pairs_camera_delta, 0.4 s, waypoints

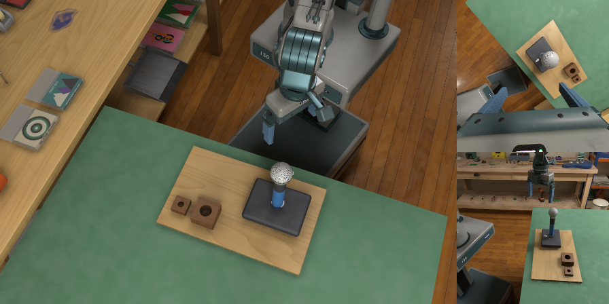R 132 -60 1023, 3 50 87, -81 51 -27, 108. Camera 1172, -3 -49 -87

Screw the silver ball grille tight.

position x=+14 y=-49 z=+25 rotation rx=+0.2 ry=+0.1 rz=+0.0
